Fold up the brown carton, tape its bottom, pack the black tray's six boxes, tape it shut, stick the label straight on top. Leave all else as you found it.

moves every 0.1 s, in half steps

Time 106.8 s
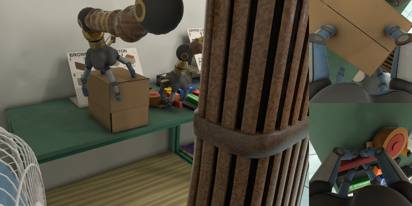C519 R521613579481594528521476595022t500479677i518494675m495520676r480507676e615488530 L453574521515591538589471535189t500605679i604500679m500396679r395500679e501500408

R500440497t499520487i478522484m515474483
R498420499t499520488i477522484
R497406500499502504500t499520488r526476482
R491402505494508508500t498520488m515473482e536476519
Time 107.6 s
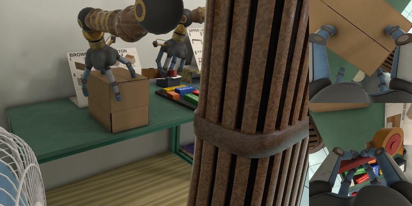C519 R514574584473595515539497592022t500479677i518495676m495521676r480508676e627481536 L453574521515591538589471535189t500605679i604500679m500396679r395500679e501500408

R459408531473528527500t498520487m518473481
R459408531473528527500t498520487
R459408528474526525500t498520487m519473481 Li487495503
R460410530474526525500t498520487i476521482e482506503
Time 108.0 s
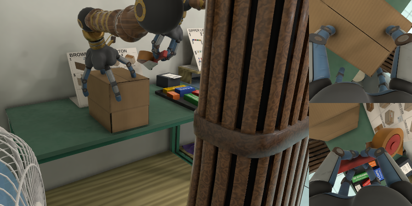C519 R504554590457590501555526579022t500479676i518495676m495521676r480508676e624483536 L453574521515591538589471535189t500605679i604500679m500396679r395500679e501500408

R459410528474528525500t498520487m520473481e479508504
R459410528473528524500t498520488r525476483e475508503
R457414524473528524500t498520488i475521482m521472481e471508504
R449422515472526521500t498520488e466506511
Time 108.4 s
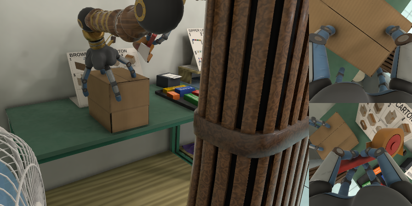C519 R494535596442581491564552557022t500479677i518495676m495521676r480508676e618484538 L453574521515591538589471535189t500605679i604500679m500396679r395500679e501500408

R439432505470524514500t498520487e458502523 Lt500496502
R425442493467520509500t497520487e451496535
R416452483464518506500t497520487e445492543
R411458476462518505500t497520487e442488543
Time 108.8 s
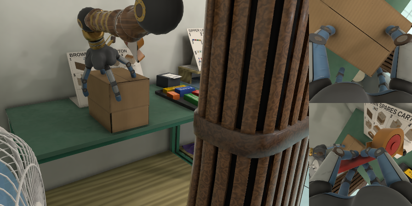C519 R479524595436574480568566532022t500479677i518495676m495521676r480508676e607482547 L453573521515591538589471534189t500605679i604500679m500396679r395500679e501500408

R409460475463518504500t497520487e440486539
R411460473462516502500t497520487e440486536 Lt500496501
R411460473462516502500t497520487e439486533
R411460473462518502500t497520487e439486527 Li488496504
